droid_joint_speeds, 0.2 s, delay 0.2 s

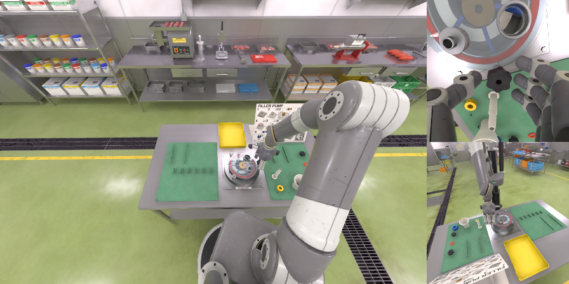R joints -3 37 11 116 -22 33 10, 531 99 118, 0 0 -100, 100 9 0, 50, tips 0 -38 176, 30 35 178, 0 36 178, -30 36 178. Torso joints 905. Base. Camera 8 187 910, 55 25 -80, 41 -91 0

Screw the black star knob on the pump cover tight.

[0.34, 0.09, 0.42, -0.04, -0.55, 0.17, -1.62, 0.67, 0.000, 0.000, 0.000, 0.000, 0.000, 0.000, 0.000, 0.000, 0.000, 0.000, 0.000, 0.000, 0.000, 0.000, 0.000, 0.00]
